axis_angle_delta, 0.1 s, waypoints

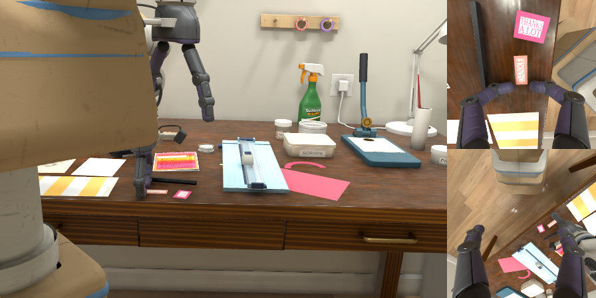R 283 20 215, 0 0 -100, 0 100 0, 126, tips 0 -74 146, 0 74 147. L 337 186 -2, 0 0 -100, -71 -70 0, 24, tips 0 21 130, 0 -20 130. Camera -125 -477 336, 69 66 -29, 70 -72 3

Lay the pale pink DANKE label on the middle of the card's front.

right position: 0.0 0.0 0.0
left position: 0.0 0.0 -0.2; rotation: -0.14 -0.01 0.99 0.4; gripper: 1.8; thumb: 0.0 -0.5 0.0; index: 0.0 0.5 0.0
